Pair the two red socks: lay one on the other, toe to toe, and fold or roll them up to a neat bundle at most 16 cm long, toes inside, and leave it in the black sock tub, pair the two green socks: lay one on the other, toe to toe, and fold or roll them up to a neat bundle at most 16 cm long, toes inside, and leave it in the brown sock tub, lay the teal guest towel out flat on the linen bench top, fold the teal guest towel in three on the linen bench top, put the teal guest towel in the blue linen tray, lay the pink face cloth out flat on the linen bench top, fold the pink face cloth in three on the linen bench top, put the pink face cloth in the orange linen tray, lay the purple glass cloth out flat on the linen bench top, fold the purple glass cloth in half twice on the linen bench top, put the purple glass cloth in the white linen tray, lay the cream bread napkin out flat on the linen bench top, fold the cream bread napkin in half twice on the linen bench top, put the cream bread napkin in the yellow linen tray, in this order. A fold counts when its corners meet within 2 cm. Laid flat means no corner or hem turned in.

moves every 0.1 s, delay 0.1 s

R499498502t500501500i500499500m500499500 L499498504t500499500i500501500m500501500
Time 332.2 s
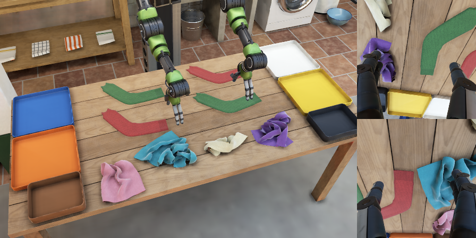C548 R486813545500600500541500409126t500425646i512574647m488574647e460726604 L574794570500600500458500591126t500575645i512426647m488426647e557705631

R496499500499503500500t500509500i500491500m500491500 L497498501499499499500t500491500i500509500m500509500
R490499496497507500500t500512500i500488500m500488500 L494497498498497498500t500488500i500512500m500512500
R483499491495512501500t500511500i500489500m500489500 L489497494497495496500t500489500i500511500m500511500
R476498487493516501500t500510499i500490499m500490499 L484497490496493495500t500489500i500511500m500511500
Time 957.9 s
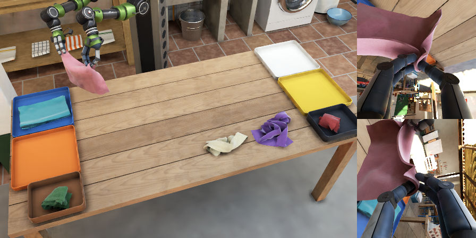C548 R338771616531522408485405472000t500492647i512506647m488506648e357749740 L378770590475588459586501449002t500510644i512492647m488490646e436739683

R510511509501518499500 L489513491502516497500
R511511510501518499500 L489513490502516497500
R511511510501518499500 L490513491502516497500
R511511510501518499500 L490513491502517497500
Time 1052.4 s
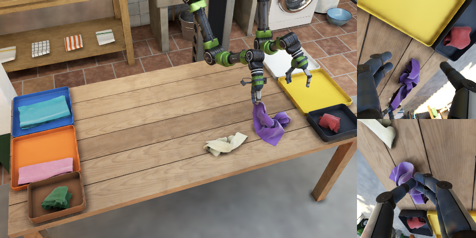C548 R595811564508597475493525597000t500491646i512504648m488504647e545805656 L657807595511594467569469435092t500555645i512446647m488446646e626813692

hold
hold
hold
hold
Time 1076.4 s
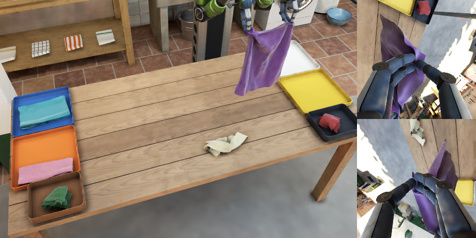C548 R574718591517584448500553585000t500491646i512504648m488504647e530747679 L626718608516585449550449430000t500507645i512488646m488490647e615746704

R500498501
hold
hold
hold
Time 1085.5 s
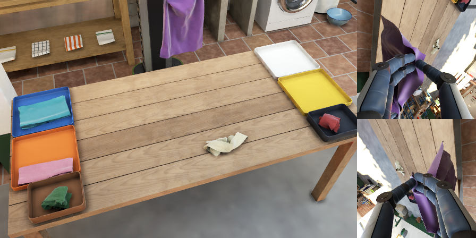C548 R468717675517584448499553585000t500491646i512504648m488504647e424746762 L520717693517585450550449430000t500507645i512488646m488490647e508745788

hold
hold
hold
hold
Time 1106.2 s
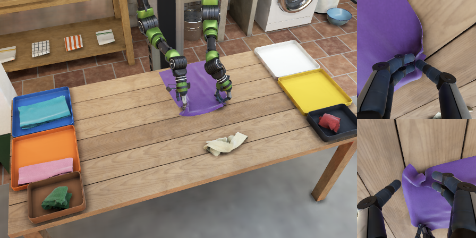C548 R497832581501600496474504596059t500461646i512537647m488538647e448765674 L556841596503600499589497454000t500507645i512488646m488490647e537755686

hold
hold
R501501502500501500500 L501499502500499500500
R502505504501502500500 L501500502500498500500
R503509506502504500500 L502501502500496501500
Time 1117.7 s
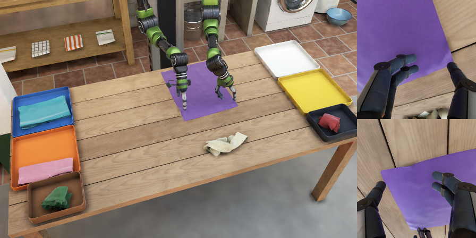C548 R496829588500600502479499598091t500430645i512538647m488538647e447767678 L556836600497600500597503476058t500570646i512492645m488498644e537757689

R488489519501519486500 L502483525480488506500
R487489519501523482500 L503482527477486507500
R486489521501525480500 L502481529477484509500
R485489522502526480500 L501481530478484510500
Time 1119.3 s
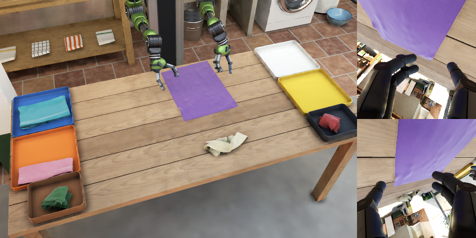C548 R481819617564573475568462562091t500430645i512538647m488538647e424770722 L555817636489570429586543529058t500570646i512492645m488498644e533770756

R487501533509528483500 L491500536493483514500
R487501534509528483500 L491501538494483515500
R487501535510528483500 L491501540494483515500
R488502535510528484500 L490501541495483515500
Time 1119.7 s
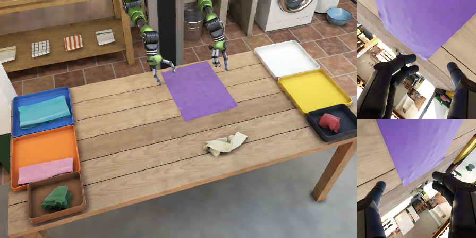C548 R477819627567563461574443535091t500430645i512538647m488538647e418766734 L552816647492562422571558539058t500570646i512492645m488498644e532767769

R489502535510527484500 L489501541496483515500
R489502535510526485500 L488501540496483515500
R489502535510525486500 L488502539497484515500
R490501535510524487500 L487502539498485515500
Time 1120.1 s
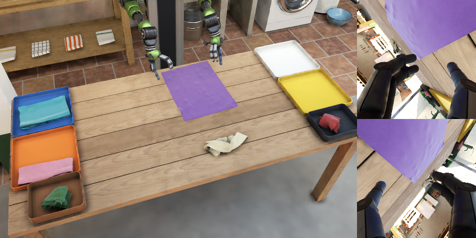C548 R473819638564557448569428505091t500430645i512538647m488538647e411760744 L548817660498557418552571548058t500570646i512492645m488498644e531761782

R490501534510523488500 L487502538499485515500
R491502534510522489500 L486502537499486514500
R491503533510520490500 L485503535500487514500
R492504533510518491500 L485505534500488514500
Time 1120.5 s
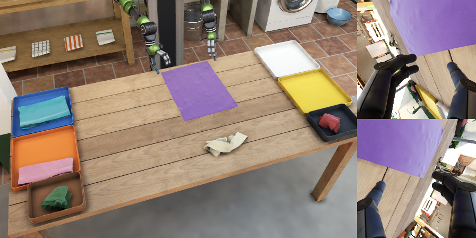C548 R469820649556555438556420480091t500430645i512538647m488538647e400754748 L544817672503555417531579553058t500570646i512492645m488498644e533755793

R493505533510516492500 L485508533502489514500
R494506532510515494500 L485510533503490513500
R495508531509513495500 L485512531504491512500
R495509530509511496500 L485513530504492511500
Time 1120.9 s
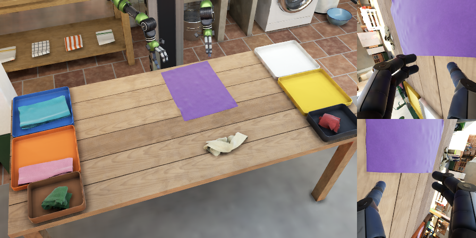C548 R467821659549557434543419461091t500430645i512538647m488538647e386750744 L539819683505557418511581557058t500570646i512492645m488498644e540749801

R496508526507508497500 L487512525504494509500
R497507520506505498500 L490510520504496507500
R499504512 L494507512
hold
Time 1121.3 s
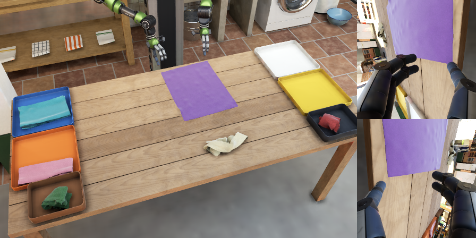C548 R465824668544561434536421451091t500430645i512538647m488538647e374747732 L535823692505560421498580560058t500570646i512492645m488498644e552745803

hold
L499500500500500501500
hold
R500500500
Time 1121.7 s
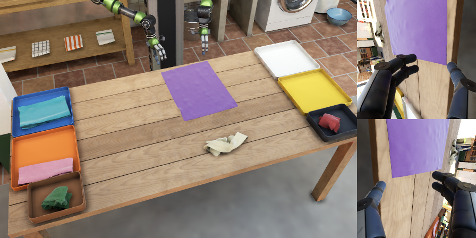C548 R465824670544562435535421449091t500430645i512538647m488538647e373747729 L534824693505562421496579561058t500570646i512492645m488498644e554744803

hold
Lt500507499i500499502m500492502
Lt500514495
Lt500518492
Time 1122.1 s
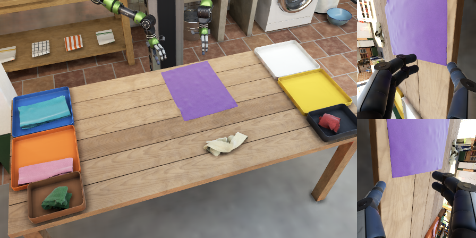C548 R465824670544562435535421449091t500430645i512538647m488538647e372747729 L534824693504561421496579561060t500572645i512491645m488497645e554744803

Lt500517490
Lt500514492
Lt500509494
hold
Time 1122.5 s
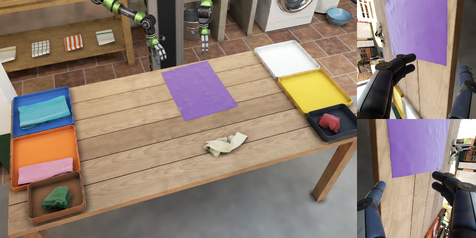C548 R465824670544562435535421449091t500430645i512538647m488538647e372747729 L534824693504561421496579561085t500592636i512490647m488490646e554744803

hold
hold
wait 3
L501501499
hold
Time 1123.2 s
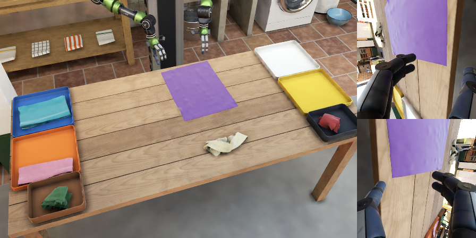C548 R465824670544562435535421449091t500430645i512538647m488538647e372747729 L534824693504561421496579561089t500597633i512490647m488490646e554744803

hold
hold
hold
Rt500490497i500488500m500488500
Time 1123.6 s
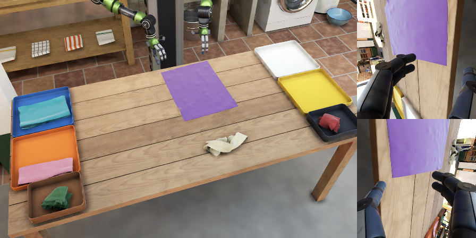C548 R465824670544562435535421449091t500430645i512538647m488538647e372747729 L534824693504561421496579561089t500597633i512490647m488490646e552744804

Rt500483493i500491502m500491502
Rt500483493i500491502m500491502
Rt500486493i500490501m500490501
Rt500489494i500488500m500488500
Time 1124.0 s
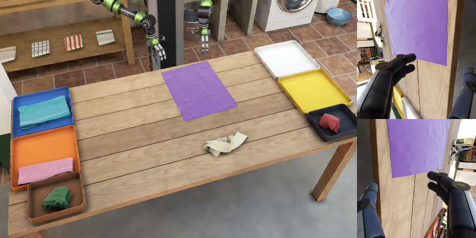C548 R465824670544562435535421449098t500413639i512528648m488528648e372747729 L534824693504561421496579561089t500597633i512490647m488490646e552744804

Rt500491494i500487499m500487499
Ri500487498m500487498
hold
hold
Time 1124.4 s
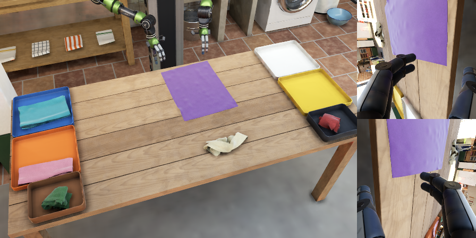C548 R465824670544562435535421449093t500403633i512513647m488513647e372747729 L534824693504561421496579561089t500597633i512490647m488490646e552744803

hold
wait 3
R500501498
hold
hold
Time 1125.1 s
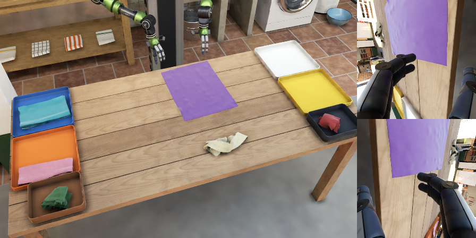C548 R465824670544562435535421449090t500403632i512510647m488510647e373747730 L534824693504561421496579561089t500597633i512490647m488490646e552744804

hold
hold
R501504500500502500500 L501503500500501500500
R502509501500503500500 L502507501500502500500
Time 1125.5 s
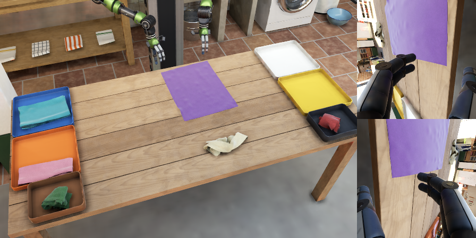C548 R465825669544562435535421449090t500403632i512510647m488510647e373747731 L534824693504561421496579561089t500597633i512490647m488490646e552744804

R504516502500505500500 L503513502500504500500
R505520502500507500500 L503518503500506500500
R505523502500508500500 L503521503500507500500
R504524502500508500500 L503523502500507500500
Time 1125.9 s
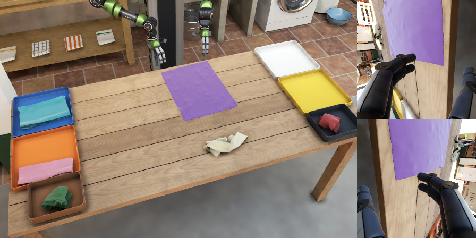C548 R466830670540562432532421447090t500403632i512510647m488510647e373749723 L535829694501561421499579561089t500597632i512490647m488490646e544745805

R504525501500508500500 L503524502500507500500
R504525500500508500500 L503525501500508500500
R506524497500508500500 L503525498500508500500
R506523494500507500500 L504524496500507500500
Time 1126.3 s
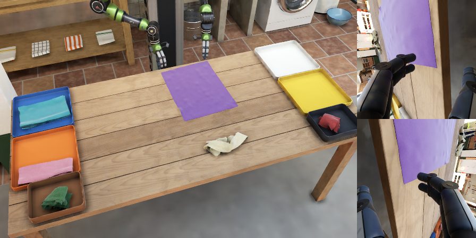C548 R467838670534561429527421445090t500403632i512510647m488510647e375753714 L535836694494561421504579561089t500597632i512490647m488490646e526747802

R507521491500505500500 L504522494500506500500
R507518490500504500500 L505520494501505500500
R507514491501503500500 L504516494501505500500
R506510492501503500500 L503513495
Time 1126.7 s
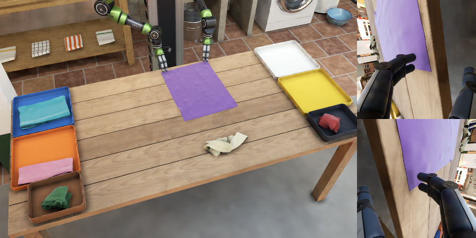C548 R469844667529561427523421443090t500403632i512510647m488510647e381757714 L536844693489561422508579561089t500597632i512490647m488490646e514751795

R503506495 L502508497500502500500
R502503497500501500500
hold
hold
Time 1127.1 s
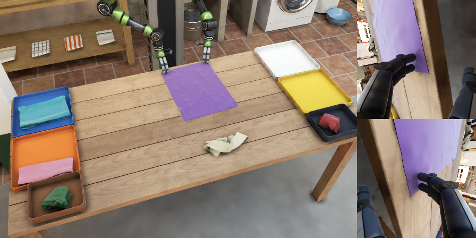C548 R470846666528562426522421442090t500403632i512510647m488510647e384758716 L537846692487561422510579561089t500597632i512490647m488490646e512753791

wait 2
R500501500 L500501500
Re503495499 Le501496497
Re505491498 Le502493495
Re507487497 Le503489492
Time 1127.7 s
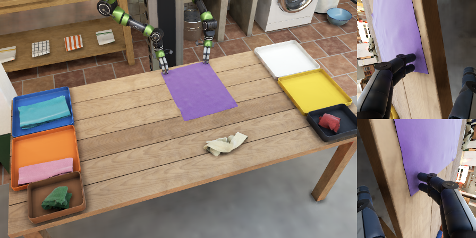C548 R470847666528561426522421443090t500403632i512510647m488510647e385758716 L537846692487561422510579561089t500597632i512490647m488490646e512752791

Re509484497 Le504487491
Re510482497 Le505485489
Re512481497 Le505483488
Re512481497 Le505483488
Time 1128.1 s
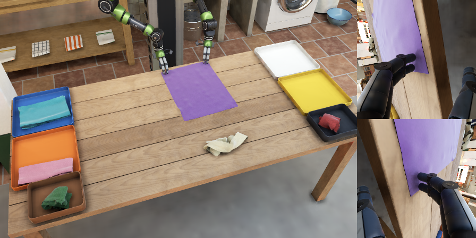C548 R470847666528561426522421443090t500403632i512510647m488510647e387754715 L537846692487561422510579561089t500597632i512490647m488490646e513748788

Re512482497 L501500500e505484488
Re511484497 Le504486489
R500499501e508487498 L501499500e504489491
hold
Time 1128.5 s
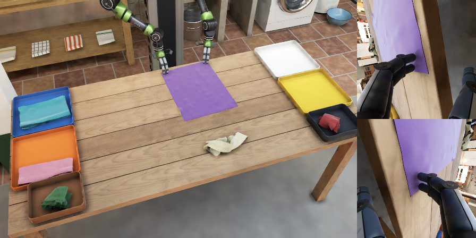C548 R470847666528561426522421443090t500403632i512510647m488510647e391748714 L537846692487561422510579561089t500597632i512490647m488490646e515743785

hold
hold
hold
R500500500 L500501500
R500501500 L500502500
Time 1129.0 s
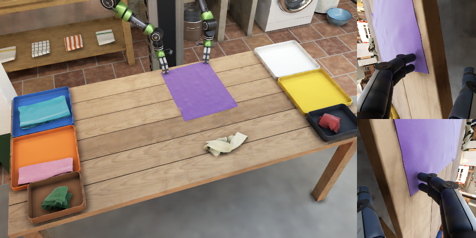C548 R470846666528562426522421443090t500403632i512510647m488510647e392746714 L537846692487561422510579561089t500597632i512490647m488490646e515741783

R500502500 L500503500
R500502500 L500503500
hold
R499501502 L500501501
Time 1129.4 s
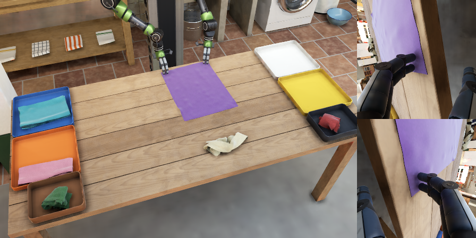C548 R470847666528561426522421443090t500403632i512510647m488510647e392746714 L537847692487561422510579561089t500597632i512490647m488490646e516742783

R498500505 L499501504
R497500509 L498500507
R496500513 L497500509
R495500517 L497500510
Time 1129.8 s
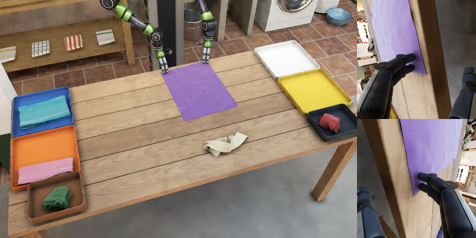C548 R469847667528562426522421442090t500403632i512510647m488510647e392746712 L537847693487561422509579561090t500597632i512490647m488490646e515741783

R494500518 L496500512
R494500519 L496500513
R494500518 L496500512
R495500517 L497500511
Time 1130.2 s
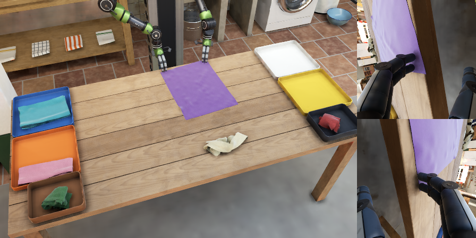C548 R467847673528561426522421443090t500403632i512510647m488510647e389745704 L535847697487562422510579561090t500597632i512490647m488490646e513740785

R496500514 L497500509
R497500510 L498500507
R498499506
hold
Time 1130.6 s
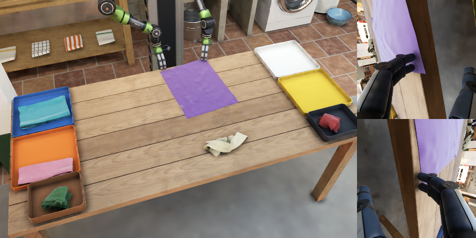C548 R466847677528561426522421443090t500403632i512510647m488510647e389745695 L534847699487561422510579561090t500597632i512490647m488490646e510739785

L500500501
R500500501
hold
hold
R501497498
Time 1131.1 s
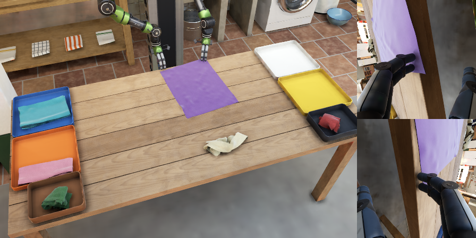C548 R466847678528561426522421443090t500403632i512510647m488510647e389744694 L534847700487561422510579561090t500597632i512490647m488490646e509738785

R502495496
R504494490
R505495484
R505498480
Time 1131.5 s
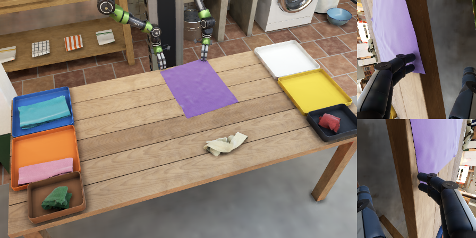C548 R466846676528562426522421442090t500403632i512510647m488510647e388744696 L534847700487561422510579561090t500597632i512490647m488490646e509738785

R505501480
R505504485
R503506490
R502505494
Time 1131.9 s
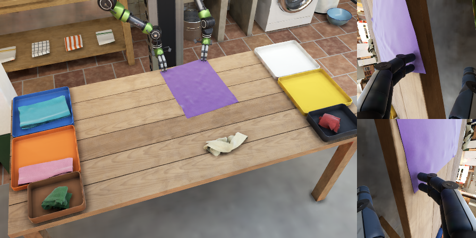C548 R468846671528562426522421442090t500403632i512510647m488510647e389745707 L534847700487561422510579561090t500597632i512490647m488490646e509738785

R501504497
hold
R500501501
R499501504
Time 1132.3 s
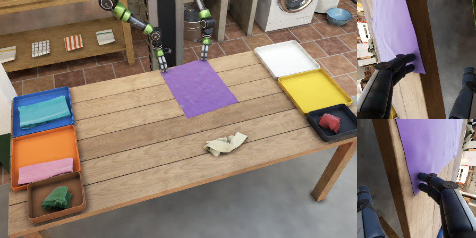C548 R468847670528561426522421443090t500403632i512510647m488510647e390745709 L534847700487561422510579561090t500597632i512490647m488490646e509738785

R497501507
R496500510
R496500513
R496500514
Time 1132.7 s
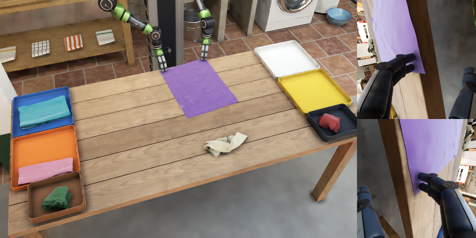C548 R467848672528561426522421443091t500403632i512511647m488511647e389745706 L534847700487561422510579561090t500597632i512490647m488490646e509738785

R495500515
R495500514
R496500514
R497500511
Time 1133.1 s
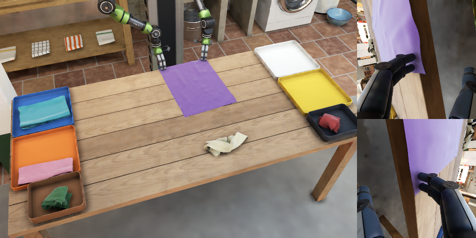C548 R466848676528561426522421443091t500403632i512511647m488511647e389745698 L534847700487561422510579561090t500597632i512490647m488490646e509738785

R498500509
hold
R499500503
hold
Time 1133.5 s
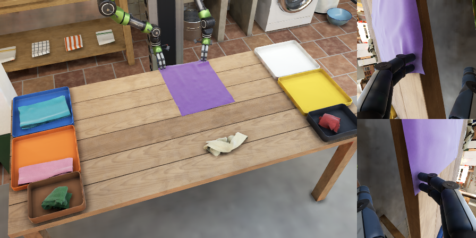C548 R465848679528561426522421443091t500403632i512511647m488511647e390744692 L534847700487561422510579561090t500597632i512490647m488490646e509738785

hold
hold
R500500501 L500500501
R500500502 L500500503
R500500503 L499500503
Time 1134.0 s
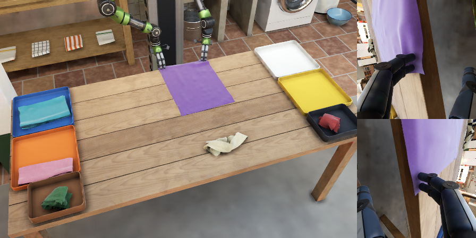C548 R465848679528561426522421443091t500403632i512511647m488511647e390744691 L534847700487561422510579561090t500597632i512490647m488490646e509738785

R499500504 L499500503
hold
hold
hold
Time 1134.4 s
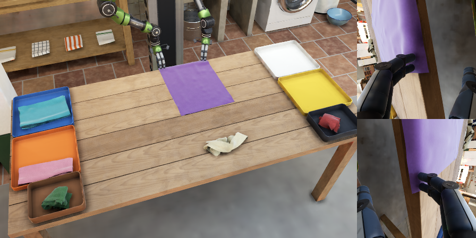C548 R464848680528561426522421443091t500403632i512511647m488511647e390744689 L534847701487561422510579561089t500597632i512490647m488490646e508738785

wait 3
Lt500487509
Lt500481511
Lt500481510
Lt500473511
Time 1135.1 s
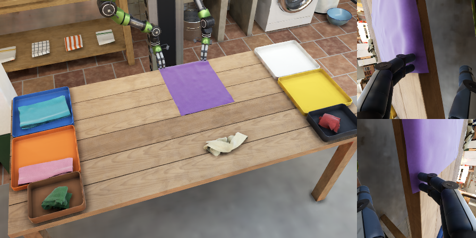C548 R464848680528562426522421443091t500403632i512510647m488511647e390744689 L534847701487561422510579561080t500587639i512490647m488490646e508738785

Lt500472508
Lt500472506
Lt500471503
Lt500471500
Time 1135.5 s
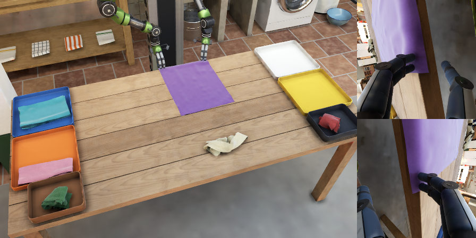C548 R464848680528561426522421443091t500403632i512510647m488511647e390744689 L534847701487561422510579561048t500555650i512490647m488490646e508738785

Lt500472497
Lt500475495
Lt500482495
hold
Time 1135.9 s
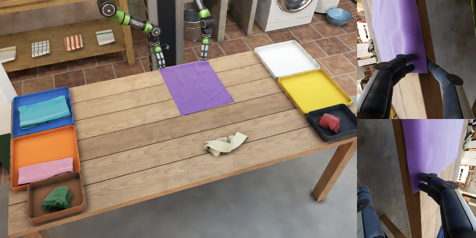C548 R464848680528561426522421443091t500403632i512510647m488511647e390744689 L534847701487561422510579561014t500521649i512490647m488490646e508738785

hold
hold
hold
Rt500503502
Rt500516510
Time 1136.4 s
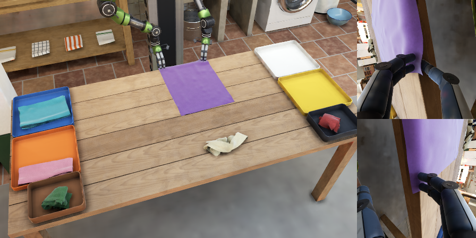C548 R464848680528561426522421443091t500403632i512510647m488511647e390744689 L534847701487561422510579561004t500511646i512490647m488490646e508738785

Rt500514509
Rt500519510
Rt500528511
Rt500528509
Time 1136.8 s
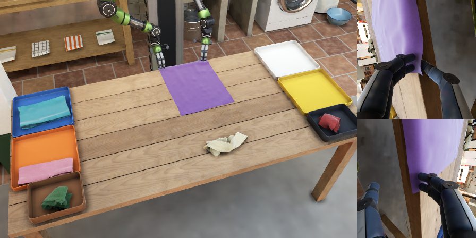C548 R464848680528561426522421443072t500421644i512510647m488511647e390744689 L534847701487561422510579561004t500511646i512490647m488490646e508738785

Rt500529507
Rt500529503
Rt500529501
Rt500528498
